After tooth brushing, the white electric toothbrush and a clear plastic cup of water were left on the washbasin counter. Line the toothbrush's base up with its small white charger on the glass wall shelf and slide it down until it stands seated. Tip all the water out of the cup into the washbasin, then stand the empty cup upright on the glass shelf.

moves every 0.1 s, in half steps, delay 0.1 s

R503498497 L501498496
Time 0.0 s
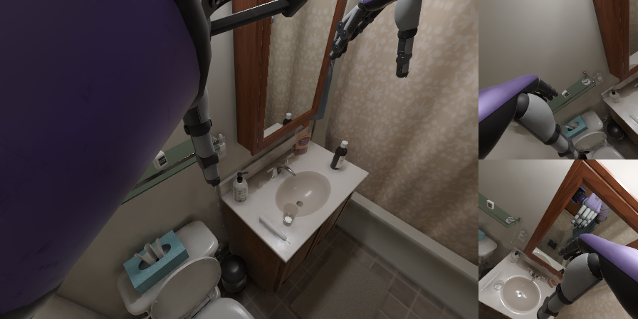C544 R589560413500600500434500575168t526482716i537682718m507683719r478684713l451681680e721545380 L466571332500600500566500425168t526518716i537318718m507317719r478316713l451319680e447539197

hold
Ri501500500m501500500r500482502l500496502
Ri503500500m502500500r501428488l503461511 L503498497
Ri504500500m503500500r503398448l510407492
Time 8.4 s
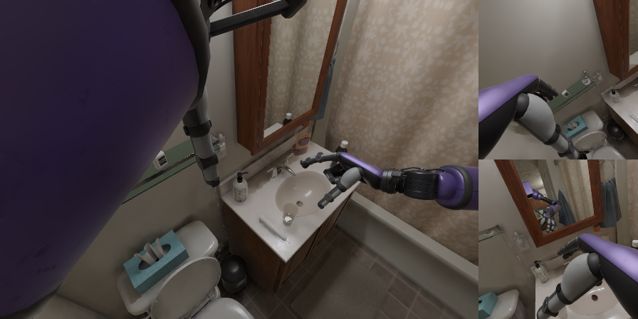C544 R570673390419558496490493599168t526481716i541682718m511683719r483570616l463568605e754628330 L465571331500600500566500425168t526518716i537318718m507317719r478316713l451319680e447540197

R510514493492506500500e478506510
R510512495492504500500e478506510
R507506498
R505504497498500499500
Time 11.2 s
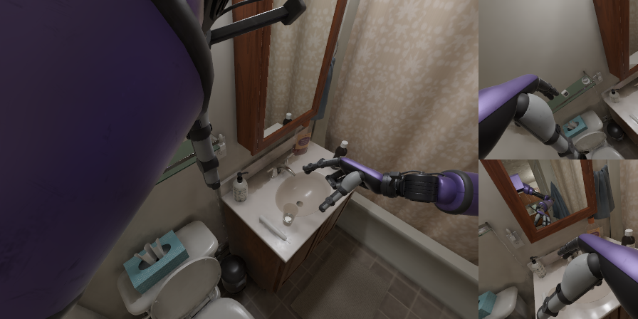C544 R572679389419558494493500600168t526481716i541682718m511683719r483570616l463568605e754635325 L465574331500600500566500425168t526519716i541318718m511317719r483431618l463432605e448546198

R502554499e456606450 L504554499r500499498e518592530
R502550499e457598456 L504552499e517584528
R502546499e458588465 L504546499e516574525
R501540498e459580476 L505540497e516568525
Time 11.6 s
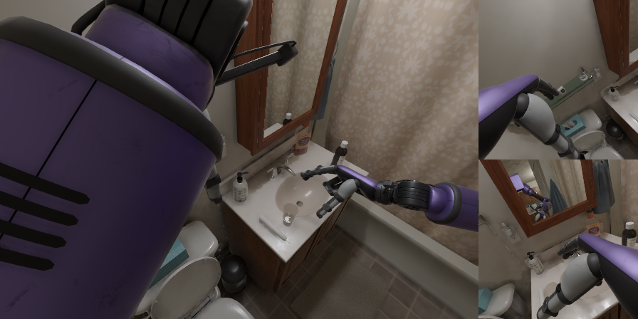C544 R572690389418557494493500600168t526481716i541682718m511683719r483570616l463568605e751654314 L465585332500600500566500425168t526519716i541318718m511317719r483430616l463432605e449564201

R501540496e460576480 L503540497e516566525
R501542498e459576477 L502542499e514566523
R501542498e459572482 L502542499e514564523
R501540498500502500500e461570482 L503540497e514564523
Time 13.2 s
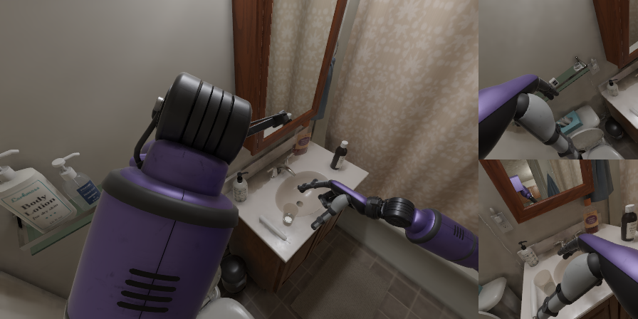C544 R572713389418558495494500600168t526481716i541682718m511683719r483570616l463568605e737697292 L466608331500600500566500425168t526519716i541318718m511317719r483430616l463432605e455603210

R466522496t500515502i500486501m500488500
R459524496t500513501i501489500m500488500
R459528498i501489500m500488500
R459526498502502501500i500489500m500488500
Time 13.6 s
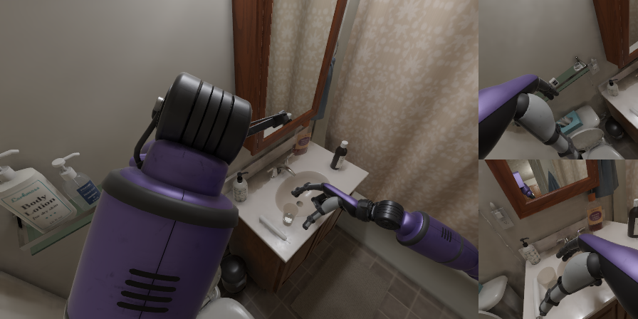C544 R564719389418557495494501600146t526495718i541665720m511669719r483570616l463568605e730699291 L466608331500600500566500425168t526519716i541318718m511317719r483430616l463432605e455603210

R462524495i500489500m500488500
R468522495t500503498i500489500m500488500
R476516497t500510500i500489500m500488500
R482514497t500512500i500496500m500495500
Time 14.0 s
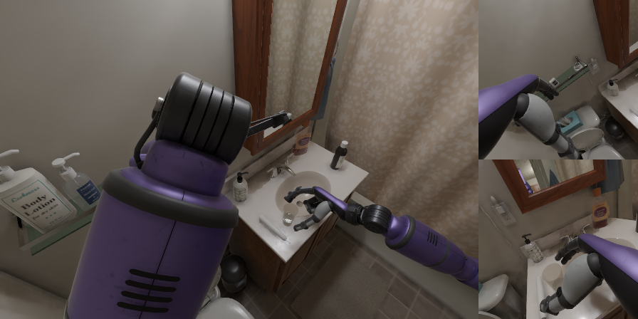C544 R555724389418557495494500600125t527500718i542650720m511653719r483570616l463568605e721702290 L466608331500600500566500425168t526519716i541318718m511317719r483430616l463432605e455603210

R490506497t500512500i500497500m500495500
Rt500511500m500496500
Rt500501500i500498500m500498500l501500499
Rt500510500i500493499m500493499r500501496l501501496
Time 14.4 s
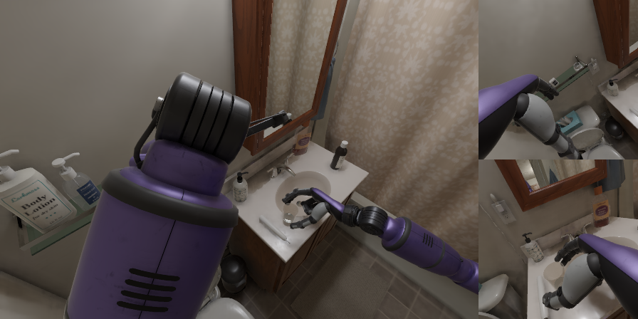C544 R553726389418557496495500600104t526515718i541646720m511646719r483570616l463568605e718703288 L466608331500600500566500425168t526519716i541318718m511317719r483430616l463432605e456603210

Rt500504500i500495500m500495500r499500500l500500499
Ri500495500m500495500r500500501l500500501
Rt500504500i500495501m500496501
Ri500495500m500495500
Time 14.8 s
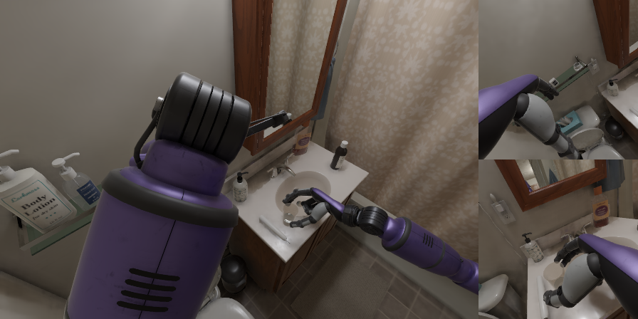C544 R553726389418557496495500600094t526519718i541640720m511640719r483570615l463568604e718703288 L466608331500600500566500425168t526519716i541318718m511317719r483430616l463432605e455603210

Rt500504500i500495500m500495500
Rt500504500i500494500m500495500
Rt500504500i500494500m500495500
Rt500505500i500494500m500495500
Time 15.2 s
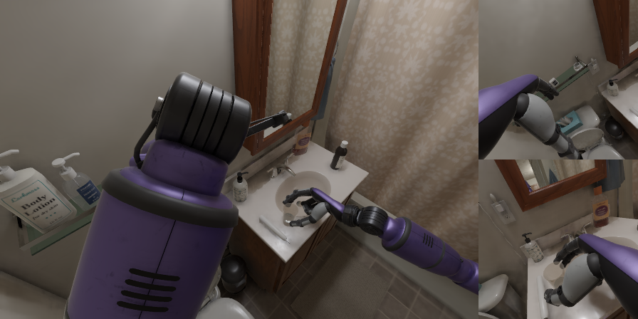C544 R554726389418557496495500600081t527525718i541632720m511634719r483570616l463568604e718703288 L466608331500600500566500425168t526519716i541318718m511317719r483430616l463432605e455603210

Rt500505500i500494500m500495500
Rt500505500i500494500m500495500
Rt500505500i500494500m500495500
Rt500505500i500494500m500495500
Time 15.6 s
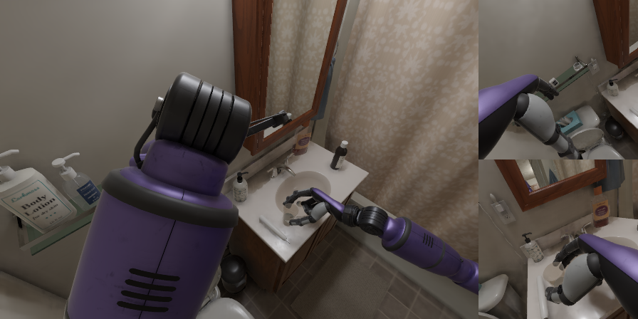C544 R554726389418557496495500600069t527531718i541625720m511627719r483570616l463568604e718703288 L466608331500600500566500425168t526519716i541318718m511317719r483430616l463432605e456603210

Rt500505500i500494500m500495500
Rt500501500i500499500m501495500
Rm501495500
Rt500508499i499495499m500498499r500500499l501500499
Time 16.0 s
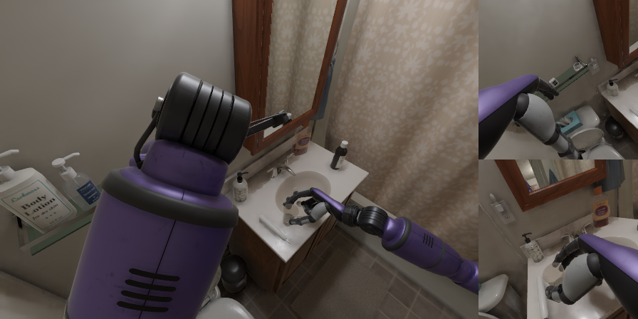C544 R554726389418557496495500600062t527533718i542621720m511622720r483570616l463568604e718703288 L466608331500600500566500425168t526519716i541318718m511317719r483430616l463432605e455603210

Rt501515498i499491498m499496498r500500495l501501496
Rt501520497i499489498m499494498l501501495
Rm500493498r500500495l501501495
Rt501518497i499489498m500492498r500500495l501501496 L504500499t500496501i500507501m500504500
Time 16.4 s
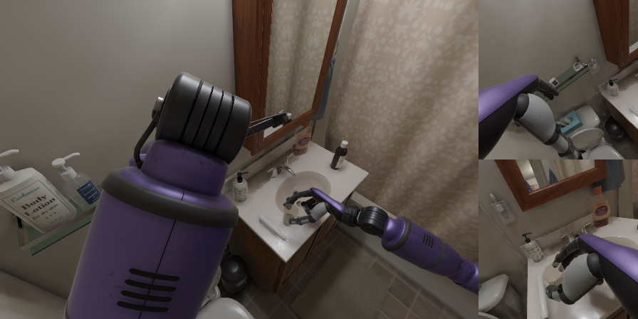C544 R554726389418557496495500600058t526536718i542620720m511621719r483570611l463569600e718703288 L466608331500600500566500425168t526519716i541318718m511317719r483430616l463432605e455603210

R502488499r499501495l501501496 L515516504500508500500t500488502i500515501m500512500
R504476501r499501495l501501496 L530536511498516501500i501514500m500512500
R507468504r500501495l500501496e492492535 L541552516498520501500t500487500i501511500m500512500
R510464507r500501495l500501496 L550560523498524501500t500490500i500512500m500512500
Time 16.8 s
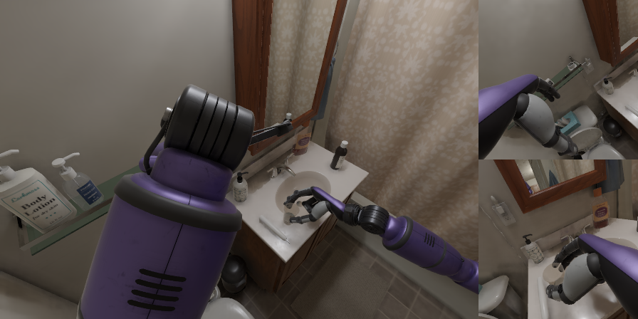C544 R554723389418557496495500600057t526537718i542619720m511620719r483571605l463571595e718703288 L469614333499600498560499420149t527507718i541334719m511329719r483430616l463432605e456605210

R515462513 L557572525498530501500t500491499i500513500m500512500
R521464521r499502497l500501497 L563580527498532501500t500489500i500512500m500512500
R529470529498498499500 L564586529498534501500t500489500i500512500m500512500
R533476537t502517497r499502498l500502498 L568586530498534501500t500488500i500512500m500512500
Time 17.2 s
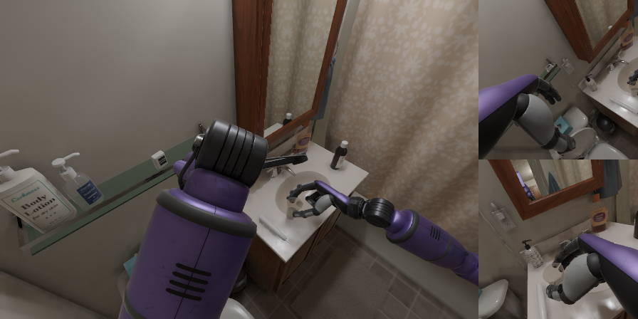C544 R558715393418558496495500600056t526537718i542619720m511620719r483572600l462572591e721701293 L481630339497600495540497408120t527493718i542349719m511344719r483430616l463432605e459613212

R540486543498496501500r499502498 L568588530498534499500t500490500i500512500m500512500
R545492546 L567588528498534499500t500490500i500512500m500512500
R548494549r500502499e530466563 L566586530500534500500t500490500i500512500m500512500
R548494549498498499500e526464560 L568586530500536500500t500490500i500512500m500512500
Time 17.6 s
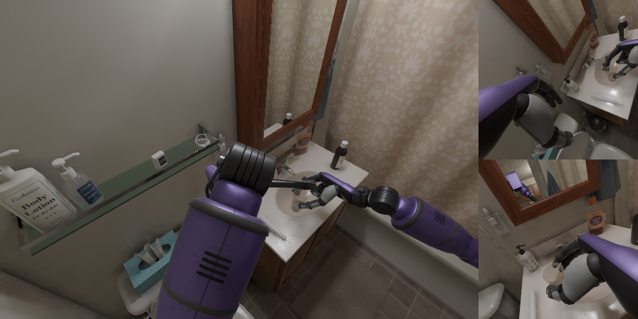C544 R566713402418557493493502600056t526537718i542619720m511620719r482574598l461574589e729696302 L495650346494599491514492401091t527480718i541365719m511360719r483430616l463432605e464622215

R548496549e521466556 L566586530502536501500t500490500i500512500m500512500
R546494549 L564588531504536499500t500490500i500505500m500512500
R547496547498500499500 L560590530506536500500t500490500i500504500m500505500
R545494546498500499500 L559590532508536500500t500489500m500505500
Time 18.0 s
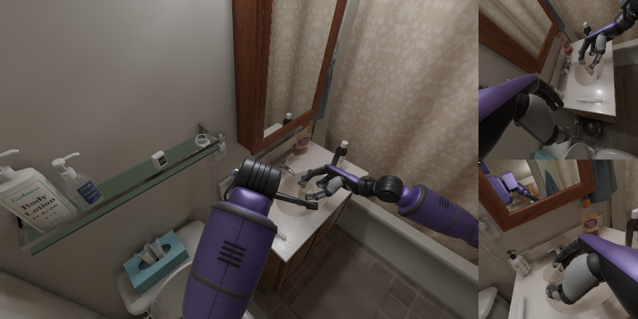C544 R576713413418557491492503600056t526537718i542619720m511620719r483575598l461574589e738688312 L509669354489599491485489402064t527467718i541377719m511376719r483430616l463432605e471630219

R543494544 L557590533511538499500t500499500i500503500m500502500l500500499
R537496538500500500500 L554592535513540500500t500491498i499507499m500508498r499499496l501499496
R531498530 L551594534515540500500t500498500i500501500m500501500r499500500l501500500
R524496524499500498500 L548592535515538500500t500488498i500504499m500504499r500500498l501500498e538536511
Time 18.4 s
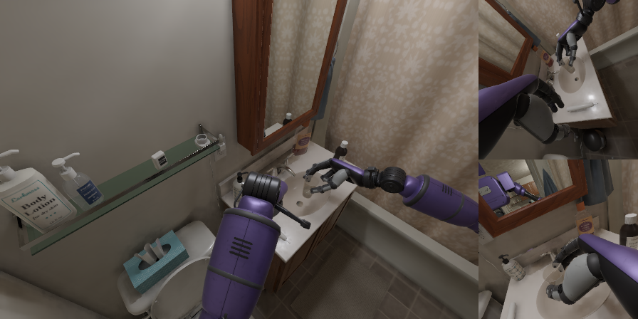C544 R584712422418557490491505599056t526537718i542619720m511620719r483575598l461574589e745680319 L520689363486599498455492411050t527458717i541383719m511382718r483429614l463431602e479637222

R515498513 L543592531513534500500t500501501i501496501m500497501r500500502l500500502
R507498504 L540586528513530498500l500500501
Rt503517497 L536586521513526498500
R501496496502502501500 L530580519513520500500t500501500
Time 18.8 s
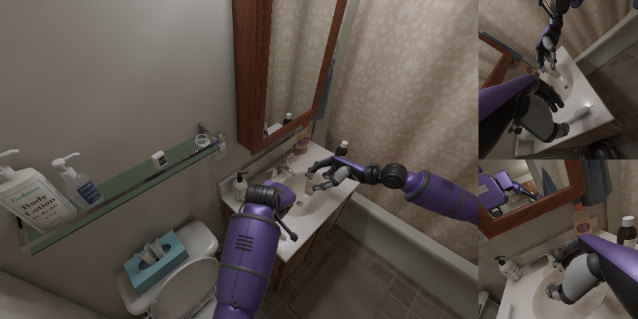C544 R586712425419558489490505599056t526537718i542619720m511620719r483575598l461574589e748676323 L530710370487599506433496426051t527457718i542379720m511379719r483430615l463431604e487643226

L521568514511514499500
L516560509509508498500
L511548505508504500500
R501498496 L510538501506504500500
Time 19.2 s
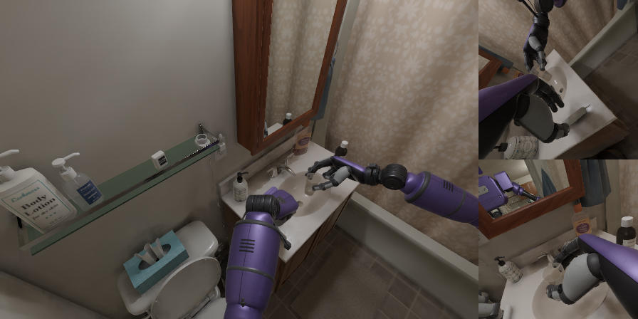C544 R586712425419558490491505599056t527537718i542619720m511620719r483575598l461574589e747678321 L534725374488599512425499433051t527457717i542379720m511379719r483430616l463432604e495649228

L506518500
hold
hold
L499498496
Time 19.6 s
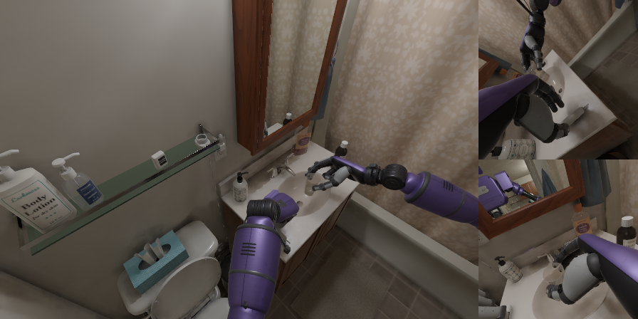C544 R586712425419558490491505599056t527537718i542619720m511620719r483575598l461574589e747678321 L535729375488598514424500434051t527457717i542379720m511379719r483430616l463432604e497652227

L501500498
hold
L501504498e511484520
L501514496e505478520
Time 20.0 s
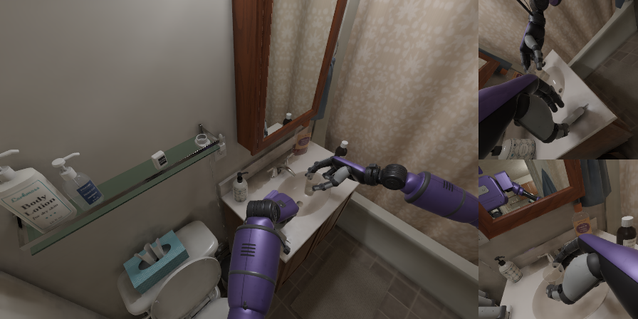C544 R586712425419558490491505599056t527537718i542619720m511620719r483575598l461574589e747677321 L535729375488598514425501434051t527457717i542379720m511379719r483430616l463432604e497652227

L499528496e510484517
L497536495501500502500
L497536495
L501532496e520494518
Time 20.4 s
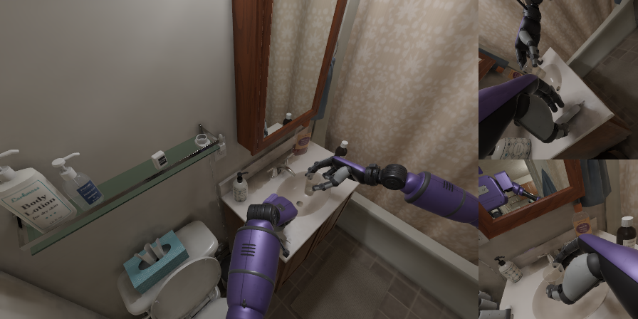C544 R586712425419558490491505599056t527537718i542619720m511620719r483575598l461574589e747677321 L534737375487598514425499434051t527457717i542379720m511379719r483430616l463432604e495650228

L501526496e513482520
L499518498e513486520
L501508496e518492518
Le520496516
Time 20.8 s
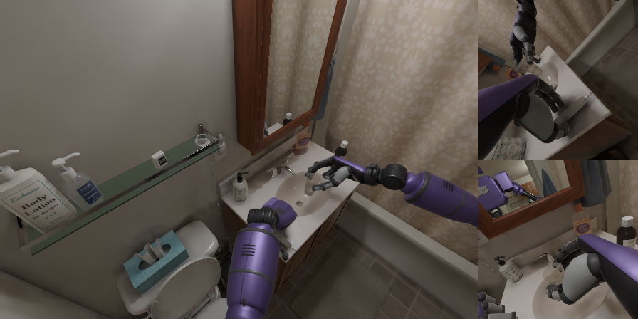C544 R586712425419558490491505599056t527537718i542619720m511620719r483575598l461574589e747677321 L535742375487598514425499434051t527457717i542379720m511379719r483430616l463432604e495648229

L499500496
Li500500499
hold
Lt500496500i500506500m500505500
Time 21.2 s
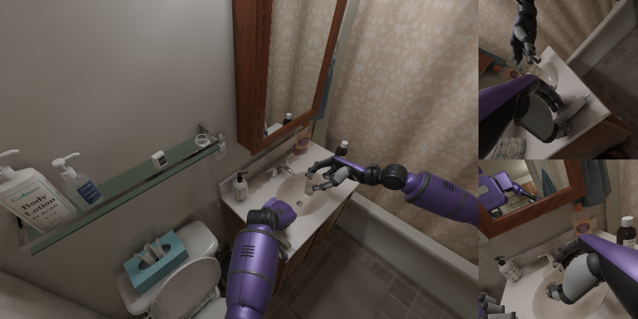C544 R586712425419558490491505599056t527537718i542619720m511620719r483575598l461574589e747677321 L535743375487598515425500434052t527457717i542379719m511379719r483430616l463432604e495648228

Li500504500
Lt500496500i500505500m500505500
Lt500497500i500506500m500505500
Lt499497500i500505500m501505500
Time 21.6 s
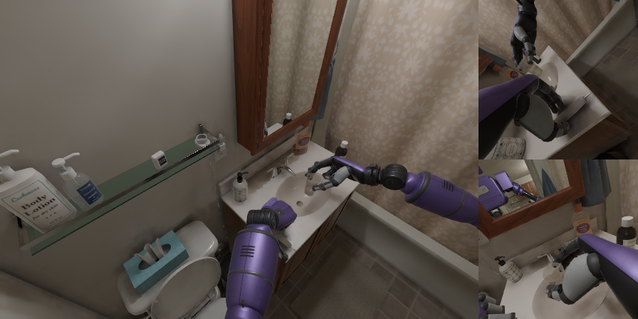C544 R586712425419558490491505599056t527537718i542619720m511620719r483575598l461574589e747677321 L535743375487598515425500434043t527453717i542383719m511385719r483430616l463432604e495648228

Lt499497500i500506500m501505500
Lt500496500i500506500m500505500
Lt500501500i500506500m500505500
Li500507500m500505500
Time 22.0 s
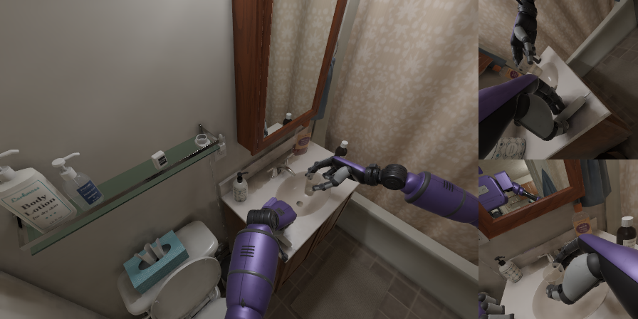C544 R586712425419558490491505599056t527537718i542619720m511620719r483575598l461574589e747677321 L535742375487598515425500434032t526449717i542389720m511391719r483430616l463432604e495648228

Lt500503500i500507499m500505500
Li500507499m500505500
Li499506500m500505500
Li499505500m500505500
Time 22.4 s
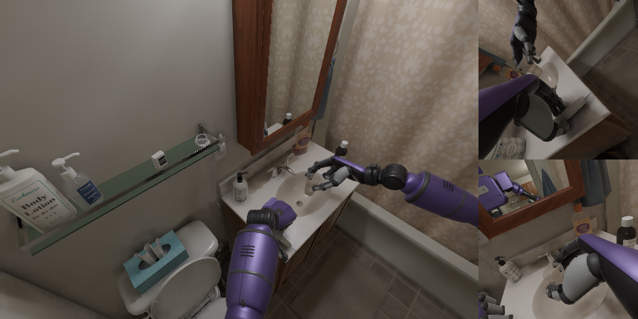C544 R586712425419558490491505599056t527537718i542619720m511620719r483575598l461574589e747677321 L535743375487598515425500434028t526452717i542397719m511398719r483430616l463432604e495648228

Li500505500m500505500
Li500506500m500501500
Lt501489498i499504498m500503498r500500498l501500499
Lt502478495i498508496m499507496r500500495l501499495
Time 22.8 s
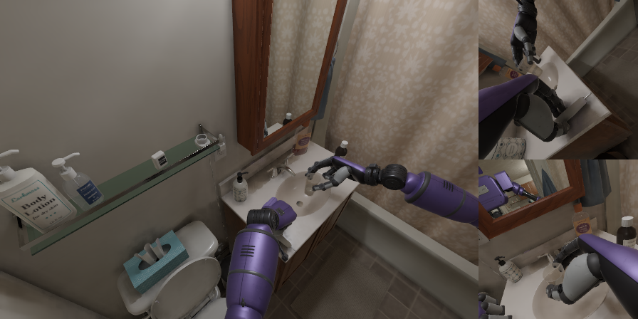C544 R586712425419558490491505599056t527537718i542619720m511620719r483575598l461574589e747677321 L535742375487598515425500434026t526453718i542401720m511401720r483430616l463432604e495648228

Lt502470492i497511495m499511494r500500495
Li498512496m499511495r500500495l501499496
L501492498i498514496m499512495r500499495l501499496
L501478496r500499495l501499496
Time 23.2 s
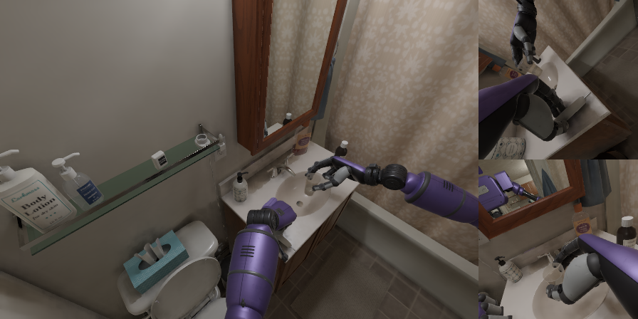C544 R586712425419558490491505599056t527537718i542619720m511620719r483575598l461574589e747677321 L534743375487598515425500434022t526449717i541401719m511402719r483430610l463430599e495648228

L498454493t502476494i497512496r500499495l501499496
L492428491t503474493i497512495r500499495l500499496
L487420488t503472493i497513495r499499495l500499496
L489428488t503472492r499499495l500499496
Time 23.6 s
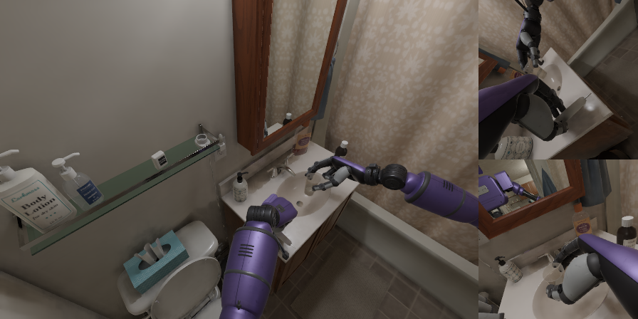C544 R586712425419558490491505599056t527537718i542619720m511620719r483575598l461574589e747677321 L533732374486598516425500434022t526450717i541401719m511402719r483429603l463429593e490646227

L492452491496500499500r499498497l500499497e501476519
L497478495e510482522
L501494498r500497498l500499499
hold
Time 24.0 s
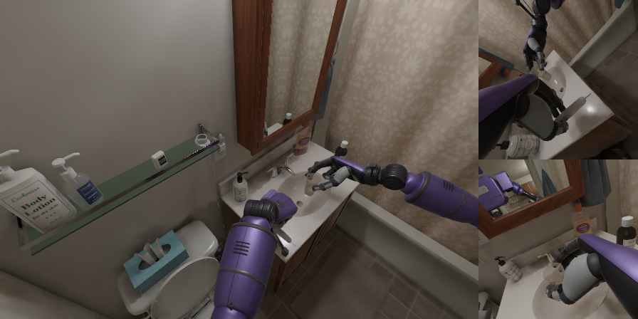C544 R586712425419558490491505599056t527537718i542619720m511620719r483575598l461574589e747677321 L532724372487598515425500434022t526450718i541401719m511402719r482427599l462427590e485642225

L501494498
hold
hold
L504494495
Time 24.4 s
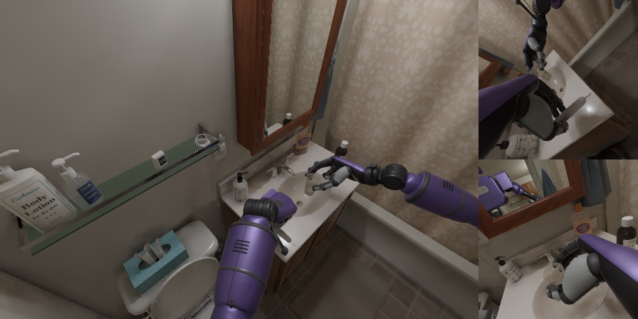C544 R586712425419558490491505599056t527537718i542619720m511620719r483575598l461574589e747677321 L532724372487598514425500434022t526450718i541401719m511402719r483425598l461427589e485641226

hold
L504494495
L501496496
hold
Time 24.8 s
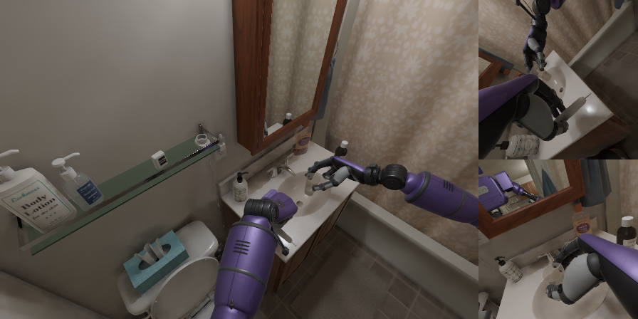C544 R586712425419558490491505599056t527537718i542619720m511620719r483575598l461574589e747677321 L532724372487598514425500434022t526450718i541401719m511402719r483425598l461427589e485641226

hold
L501506502
L503520511
L505536520
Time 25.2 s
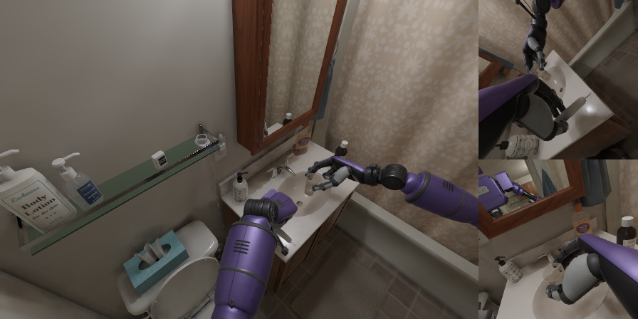C544 R586712425419558490491505599056t527537718i542619720m511620719r483575598l461574589e747677321 L532725373487598514425500434022t526450718i541401719m511402719r483425598l461427589e486641226

L505544526
L505546524e557502540
L505544520e549492539
L502534513e541492531
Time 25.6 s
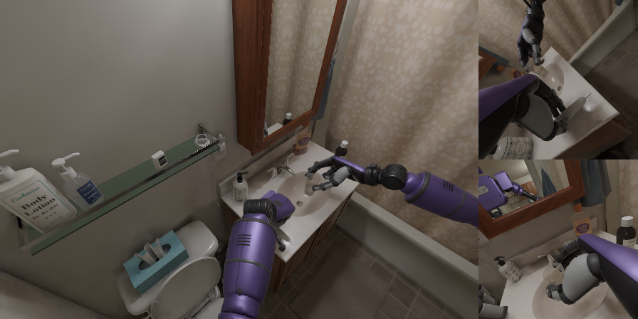C544 R586712425419558490491505600056t527537718i542619720m511620719r483575598l461574589e747678321 L533736379488599512424499435022t526450718i541401719m511402719r483425598l461427589e494643232

L501524504e533498522
L501516498e525498516
L501510496e523498515
L501502498e525500516
